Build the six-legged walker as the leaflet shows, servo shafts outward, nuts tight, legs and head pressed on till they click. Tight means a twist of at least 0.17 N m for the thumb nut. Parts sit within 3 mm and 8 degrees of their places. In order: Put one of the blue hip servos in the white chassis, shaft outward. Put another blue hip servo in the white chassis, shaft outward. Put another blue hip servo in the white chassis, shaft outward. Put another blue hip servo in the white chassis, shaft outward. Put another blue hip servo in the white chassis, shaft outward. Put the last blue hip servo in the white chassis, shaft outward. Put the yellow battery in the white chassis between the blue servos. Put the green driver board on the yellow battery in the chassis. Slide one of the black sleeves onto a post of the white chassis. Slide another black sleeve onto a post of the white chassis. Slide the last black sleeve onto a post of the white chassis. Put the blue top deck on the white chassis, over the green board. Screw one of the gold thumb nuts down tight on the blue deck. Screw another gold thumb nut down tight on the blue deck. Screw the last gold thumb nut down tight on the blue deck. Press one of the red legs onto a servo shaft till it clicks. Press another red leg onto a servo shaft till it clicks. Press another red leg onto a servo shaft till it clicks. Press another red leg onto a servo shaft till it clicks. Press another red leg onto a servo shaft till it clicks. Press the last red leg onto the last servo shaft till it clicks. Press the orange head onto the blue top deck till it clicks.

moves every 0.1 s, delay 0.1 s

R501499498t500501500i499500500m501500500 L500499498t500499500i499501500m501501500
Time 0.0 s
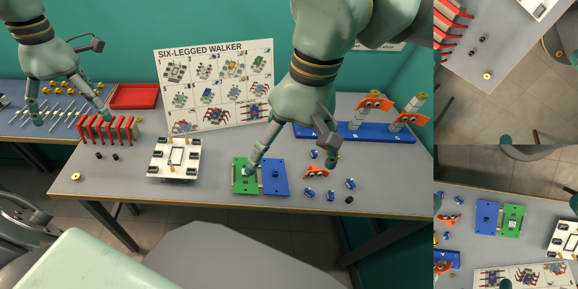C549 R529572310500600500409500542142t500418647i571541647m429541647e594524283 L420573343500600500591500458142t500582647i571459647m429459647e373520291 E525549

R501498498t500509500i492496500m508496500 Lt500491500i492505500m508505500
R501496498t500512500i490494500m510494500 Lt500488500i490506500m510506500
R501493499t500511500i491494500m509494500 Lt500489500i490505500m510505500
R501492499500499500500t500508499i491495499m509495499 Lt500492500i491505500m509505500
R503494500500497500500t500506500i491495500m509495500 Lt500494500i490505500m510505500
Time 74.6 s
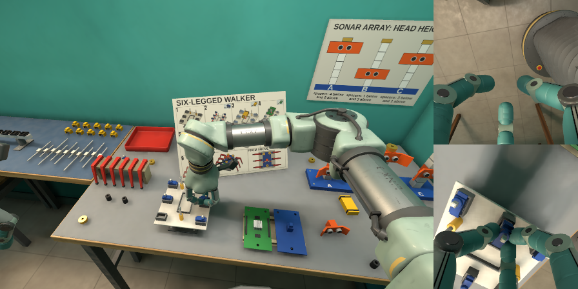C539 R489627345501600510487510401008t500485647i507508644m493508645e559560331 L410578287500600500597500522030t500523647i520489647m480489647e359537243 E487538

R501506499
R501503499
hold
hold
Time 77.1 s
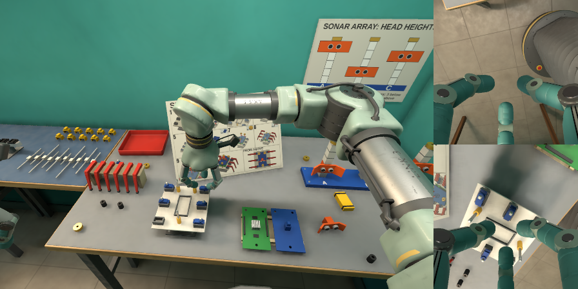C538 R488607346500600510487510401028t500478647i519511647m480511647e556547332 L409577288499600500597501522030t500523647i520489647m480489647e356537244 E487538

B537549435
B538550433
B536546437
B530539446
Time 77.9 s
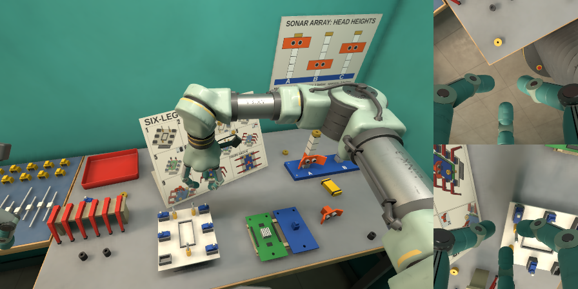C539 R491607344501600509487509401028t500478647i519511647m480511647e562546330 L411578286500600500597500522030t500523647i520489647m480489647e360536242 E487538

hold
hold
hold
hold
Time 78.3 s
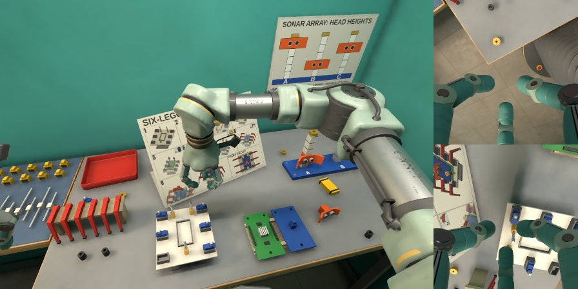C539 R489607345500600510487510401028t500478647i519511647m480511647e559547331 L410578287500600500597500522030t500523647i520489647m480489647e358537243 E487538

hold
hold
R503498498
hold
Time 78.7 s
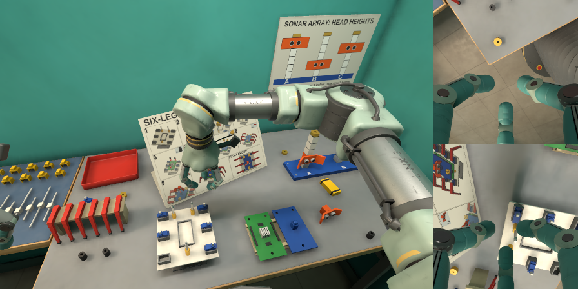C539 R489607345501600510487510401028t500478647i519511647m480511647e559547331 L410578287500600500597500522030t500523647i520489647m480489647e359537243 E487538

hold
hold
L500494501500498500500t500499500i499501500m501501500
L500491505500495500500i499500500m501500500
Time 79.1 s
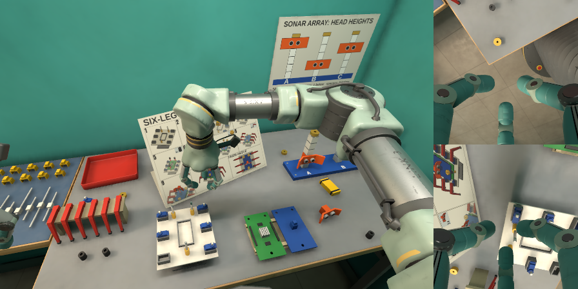C539 R489607345501600510487510401028t500478647i519511647m480511647e559547331 L410578287500600500597500523030t500523647i520489647m480489647e359537243 E487538

L497495518500484500500
L494506532499472501500
L489521548499459501500
L487533558498451501500
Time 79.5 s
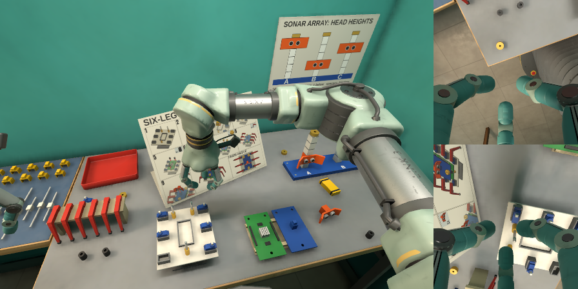C539 R489607345501600510487510401028t500478647i519511647m480511647e559547331 L408579296500600499588500547029t500522647i519489647m481489647e360537248 E487538

L485540563499447502500
L485542564499445502500
L485543563500445503500
L485543563500444503500
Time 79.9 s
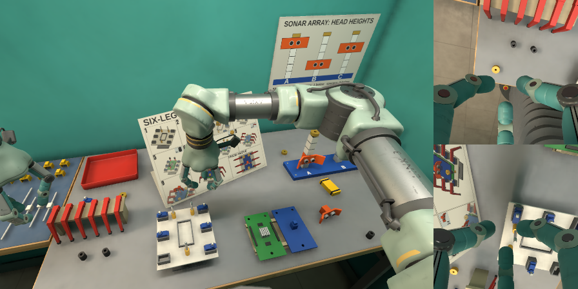C539 R489607345501600510487510401028t500478647i519511647m480511647e559547331 L403592317500600496545503589028t500522647i519489647m481489647e365545260 E487538

L485543563500444503500
L485543564500444504500
L485543564500445504500
L485543564500446504500
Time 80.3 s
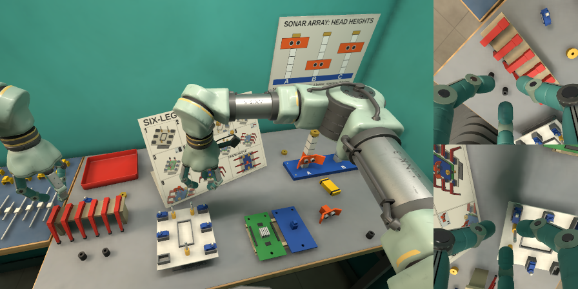C539 R489607345501600510487510401028t500478647i519511647m480511647e559547331 L397607338499600494484505599028t500522647i519489647m481489647e374554274 E487538

L486544558500451504500
L488545551500456504500
L492543536501468503500
L496538521501479502500
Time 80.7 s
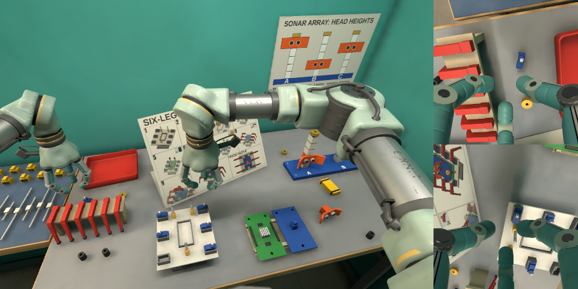C539 R489607345501600510487510401028t500478647i519511647m480511647e559546330 L393622355499600492437505578028t500522647i519489647m481489647e390562289 E487538

L498526508
L500513502501496501500
hold
hold
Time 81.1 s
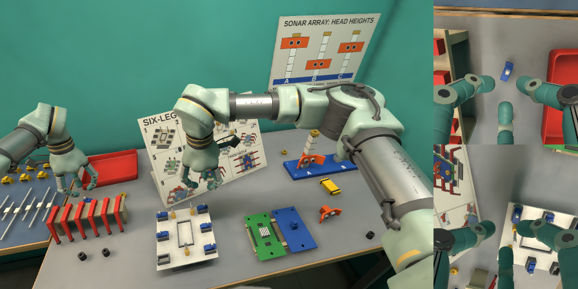C539 R489607345501600510487510401028t500478647i519511647m480511647e559546330 L392629358498600493430504572028t500522647i519489647m481489647e394566291 E487538

hold
hold
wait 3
L501499497500507500500
L501501497500515499500
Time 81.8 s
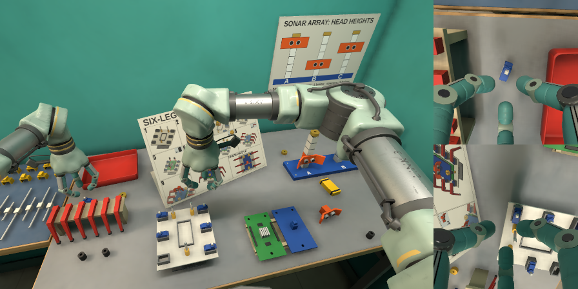C539 R489607345501600510487510401028t500478647i519511647m480511647e559547330 L392629358498600493431504572028t500522647i519489647m481489647e394566291 E487538

L501505496500528498500
L501508496500537497500
L501512495499544497500
L501516495499546497500e505510500
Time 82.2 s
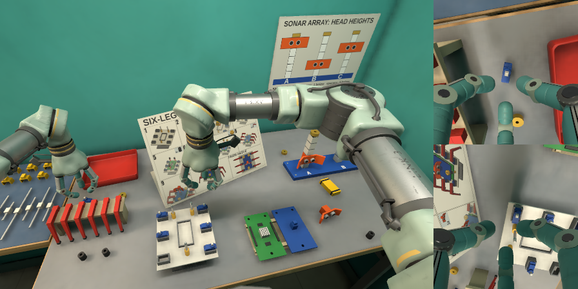C539 R489607345500600510487510401028t500478647i519511647m480511647e559547330 L392631357498600493456505590028t500522647i519489647m481489647e393566290 E487538

L501520495499543497500
L501523495500537498500
L501522496500524499500
L501518497500513499500
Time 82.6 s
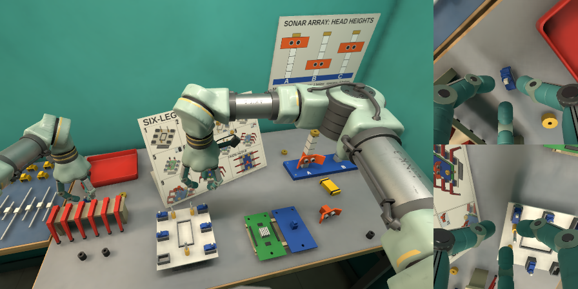C539 R489607345501600510487510401028t500478647i519511647m480511647e559546330 L392638356498600493502507600028t500522647i519489647m481489647e394570290 E487538

L501511497
hold
hold
hold
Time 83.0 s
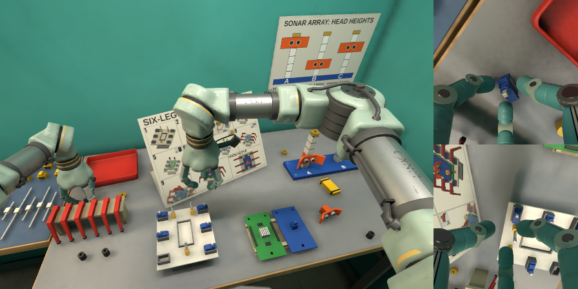C539 R489607345501600510487510401028t500478647i519511647m480511647e559546330 L392642356498600493509507599028t500522647i519489647m481489647e394572290 E487538

R503492498500501500500 Lt500496500i496503500m504503500
R507485496500502500500 L501497498t500495500i495503500m505503500
R521478490499508501500 L501491499t500495500
R538477483499515502500 L502483498t500495500i495503500m505503500
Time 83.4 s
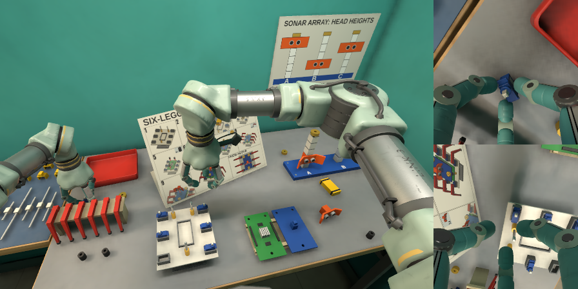C539 R491604344501600509485509402028t500478647i519511647m480511647e561544330 L392642356498600493509507599020t500518647i515491647m485491647e394572290 E487538

R555479476498522502500 L503468498t500499500i495503500m505503500
R566482472497526502500 L505455496i495503500m501501500
R571486469496528502500 L513444490501499501500t500496498i496503498m503502498
R572488468496529502500 L524440482502497501500t500491497i495504496m506504496
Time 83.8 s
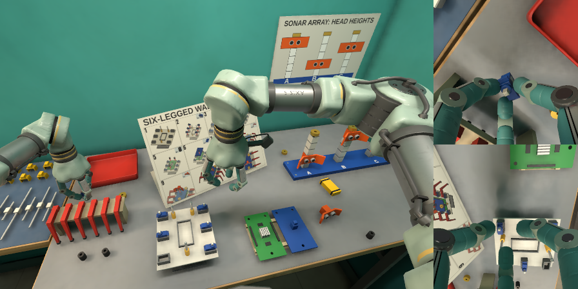C539 R510598336500600507459506409028t500478647i519511647m480511647e580543325 L393630356498600494509507599015t500518647i511493648m487492647e390565288 E487538

R572489468496530501500 L538449471502495501500t500488495i492506494m510507494
R572489468496530501500 L549461463502494500500e479492482
R570489469496529500500 L557474458502494500500i495506496m507508495
R567490470497527500500 L561482456503493500500i494506496m506506496
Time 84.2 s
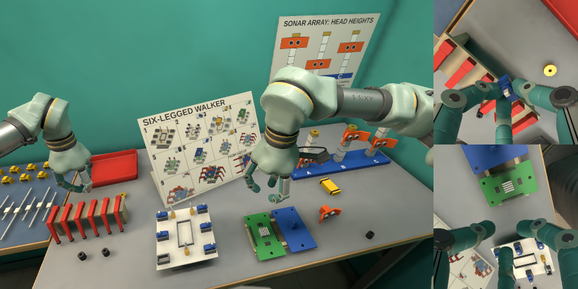C539 R534595325500600503431502428028t500478647i519511647m480511647e603545314 L407616346497600497503504600009t500516647i508493645m493493644e382560282 E487538

R556492475497523500500 L564485455503493500500
R542494480498517500500 L564487453503492499500
R524495488498510500500 L565487453503493499500
L565488453503493499500
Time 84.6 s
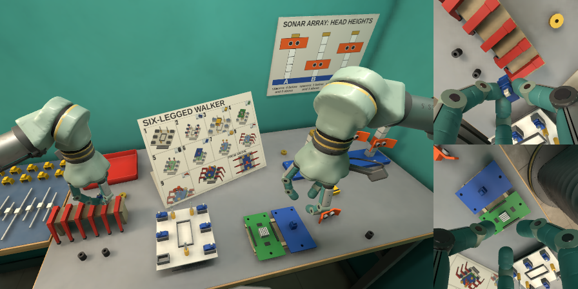C539 R549593319499600501417500445028t500478647i519511647m480511647e617546302 L427611331497600501495499600008t500516647i507493645m493493644e380562281 E487538

L565487453503493499500
L565488453503492499500
L565489453503492499500e533503526
L564492454503493499500e536499528
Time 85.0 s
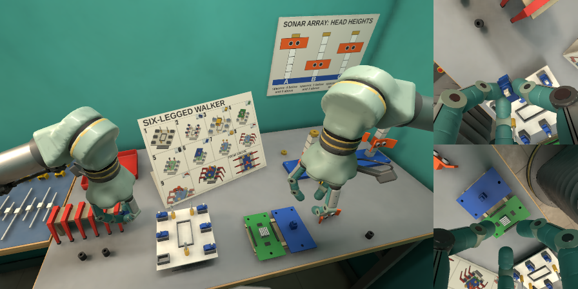C539 R550593318500600500416500446028t500478647i519511647m480511647e617546301 L449608316497600505486495599008t500516647i507493645m493493644e388564287 E487538

L556502459502494499500e538500526
L545513466502495499500
L528520478
L514519488
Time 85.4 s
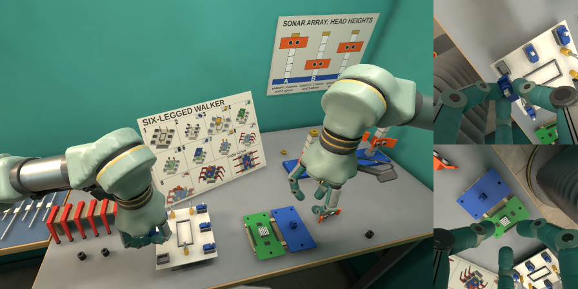C539 R550592318500600500416499445028t500478647i519511647m480511647e617546301 L465610305497600507481492598008t500516647i507493645m493493644e398565295 E487538

L504513495500499500500
hold
hold
hold
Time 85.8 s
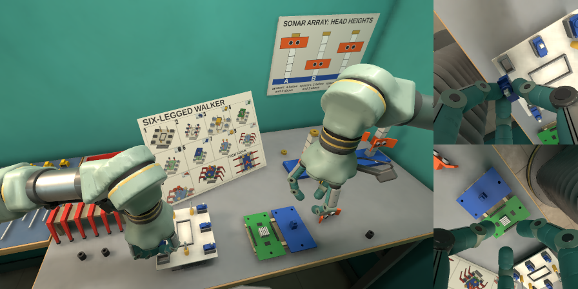C539 R550592318500600500416500445028t500478647i519511647m480511647e617546301 L466613304497600507480492598008t500516647i507493645m493493644e400567295 E487538

hold
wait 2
R498499498 L497500499
R497499498
hold
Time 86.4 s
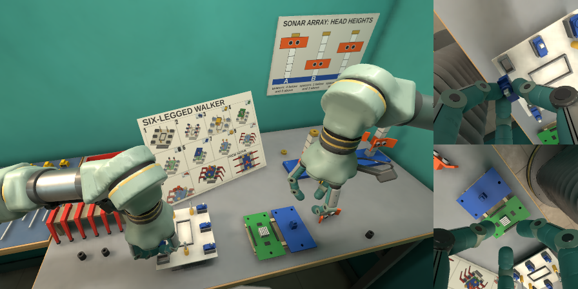C539 R550592318500600500416500446028t500478647i519511647m480511647e617546301 L466614304497600507480492598008t500516647i507493645m493493644e399568295 E487538

hold
hold
hold
L499511500501500500500
L498524502502499500500e496509496
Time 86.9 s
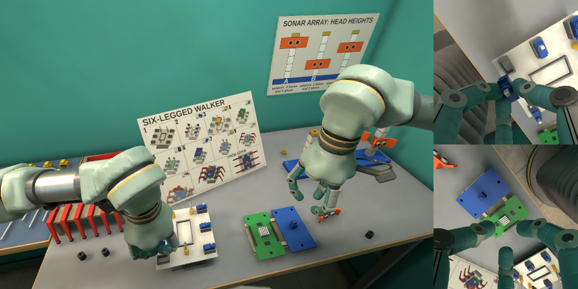C539 R549592318500600500416500445028t500478647i519511647m480511647e617546302 L466614304497600507480492598008t500516647i507493645m493493644e399568294 E487538

L498531501e496513495
L498528501
L499518499
hold
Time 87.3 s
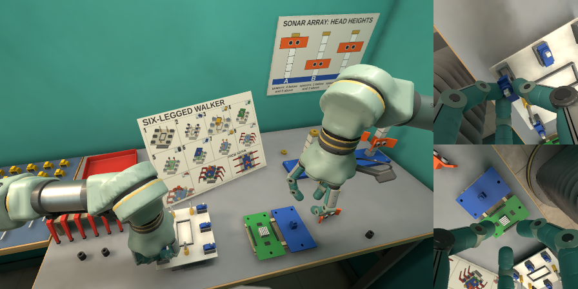C539 R549592318500600500416500445028t500478647i519511647m480511647e617546302 L466623305497600509479491597008t500516647i507493645m493493644e398572293 E487538

hold
hold
hold
L500500499
L500502499
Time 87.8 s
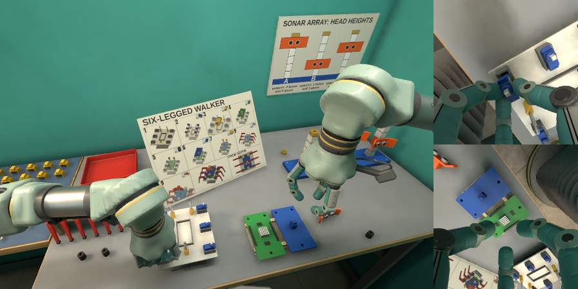C539 R549592318500600500416500445028t500478647i519511647m480511647e617546302 L466625305497600509479491597008t500516647i507493645m493493644e398573293 E487538

L499505499500500499500
L499506499
L499506499500501499500
L499506499
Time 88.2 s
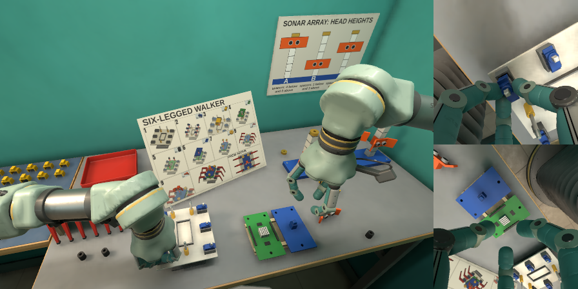C539 R549592318500600500416500445028t500478647i519511647m480511647e617546302 L466627305498600509479491597008t500516647i507493645m493493644e398574292 E487538

L499506499
L499506499
hold
hold
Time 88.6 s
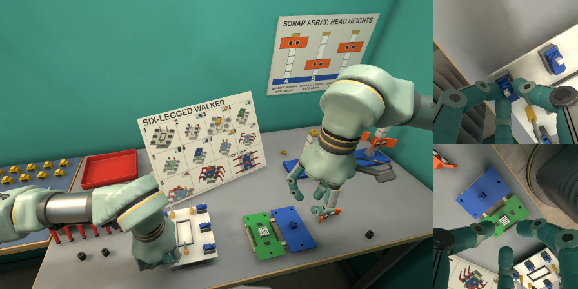C539 R549592318500600500416500445028t500478647i519511647m480511647e617546302 L466629305498600509480491598008t500516647i507493645m493493644e398576292 E487538

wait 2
R501493500t500492500i507504500m494503500 Lt500495498i497504498m503503498
R504489504501501500500t500485500i513507500m488507500 L499498499t500499500i500501500m500501500
R514492516502503500500i512507500 L499497499t500501500i501499500m499499500
R525500528502504500500 L499496499t500502499i503499500m497499500
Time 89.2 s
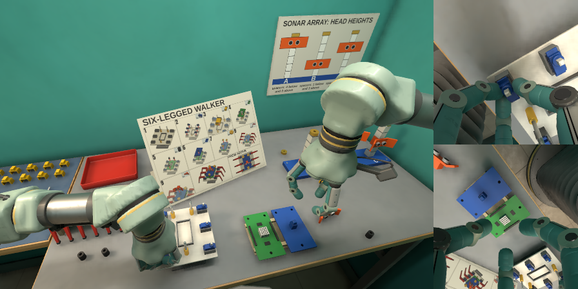C539 R550590319500600500416500446046t500468647i527515647m474515647e617545301 L466629305498600509480491598010t500517648i508492645m493492645e398576292 E487538

R536512541503506500500 L498491498500499500500t500503499i504498500m496498500
R543520548504506501500 L495485497500497499500t500505500i507497501m493497501
R547526552504507501500 L482475493499489499500t500504500i508498501m492497501
R548527553505507501500 L466466488499479498500t500502500m493498502
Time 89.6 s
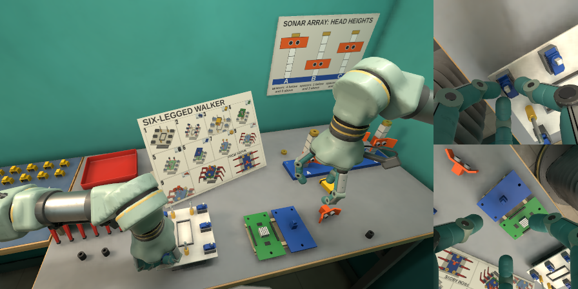C539 R562595332499600503413500451057t500463647i532518647m469518647e623548294 L465626305498600509478491597020t500521647i512490645m488490645e396573291 E487538

R547528553505507500500 L450461482498470497500i505499501
R547528553505507500500 L439460479498464497500m497500501
R547528553505507501500 L434462477498460497500i502500501
R548528553505508501500 L432463476498459497500
